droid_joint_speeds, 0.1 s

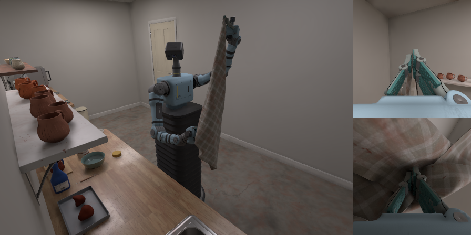R joints 19 19 87 -6 20 87, 582 -294 1265, 82 13 56, -55 45 70, 2. L joints 105 -12 52 70 -55 158, 495 -84 1748, 31 -87 38, -94 -34 0, 2. Torso joints 481. Camera 1102 -954 1678, -70 60 -39, 67 74 -4

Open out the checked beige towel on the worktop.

[0.04, 0.45, 0.27, 0.18, -0.61, 1.21, 1.00, 0.00, 0.00, -0.01, 0.00, 0.00, -0.01, 1.00, 0.000]
